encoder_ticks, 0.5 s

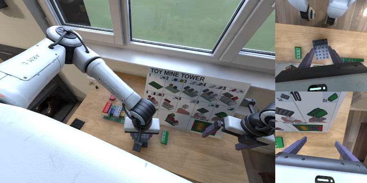R joints 66 60 -86 112 -107 80 -126, 398 -271 67, 0 0 -100, 0 -100 0, 128. L joints 85 22 -118 122 -111 68 -55, 288 71 40, 1 0 -100, -33 94 0, 63. Torso joints 394. Base. Head 22 52. Camera 140 28 591, 57 23 -79, 38 -93 0
2801,2726,1074,3327,826,2954,614,128,3017,2298,703,3439,780,2818,1422,63,394,0,0,2048,2299,2641

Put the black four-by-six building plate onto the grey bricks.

2801,2726,1074,3327,827,2954,613,128,3065,2444,758,3476,856,2861,1614,50,394,0,0,2048,2299,2640
